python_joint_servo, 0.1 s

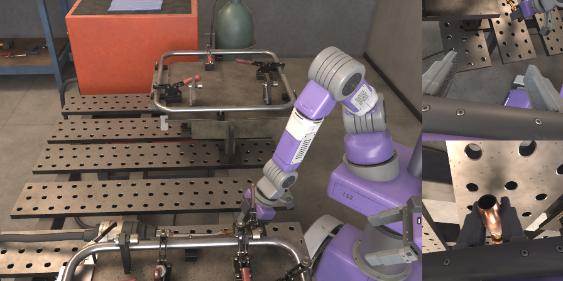R joints -22 47 -44 129 6 -13 10, 420 -300 32, 33 -26 -91, 43 90 -10, 24. L joints -12 15 -12 129 57 36 67, 399 38 240, 22 -72 -66, -91 -39 11, 94. Torso joints 26. Camera 1073 171 916, -60 -55 -58, -67 74 0
right.servo_j([-0.380, 0.821, -0.764, 2.255, 0.100, -0.225, 0.181])
right.gripper.move(0.024)
left.servo_j([-0.201, 0.254, -0.205, 2.254, 0.990, 0.628, 1.169])
left.gripper.move(0.094)
torso.move(0.026)

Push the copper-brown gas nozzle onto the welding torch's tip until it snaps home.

right.servo_j([-0.368, 0.823, -0.762, 2.232, 0.096, -0.210, 0.180])
right.gripper.move(0.000)
